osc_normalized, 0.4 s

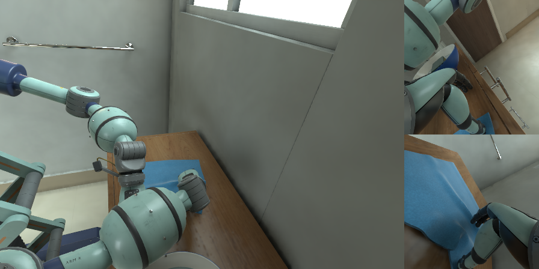R 673 -211 25, 41 14 -90, -3 99 14, 80, tips 15 -1 124, 21 94 125, 4 94 125, -13 94 122. L 468 -290 19, -1 -5 -100, 7 100 -5, 79, tips 15 0 124, 21 -94 125, 4 -94 125, -13 -95 122. Camera 473 -627 548, 37 76 -53, 92 -37 11

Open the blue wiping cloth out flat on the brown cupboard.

[0.065, -0.063, -0.006, 0.000, 0.000, 0.000, -0.66, 0.000, 0.000, 0.000, 0.000, 0.000, 0.000, 0.000, 0.000, 0.000, 0.000, 0.000, 0.000, 0.000, 0.000, 0.000, 0.000, 0.000, 0.000, -0.66, 0.000, 0.000, 0.000, 0.000, 0.000, 0.000, 0.000, 0.000, 0.000, 0.000, 0.000, 0.000]
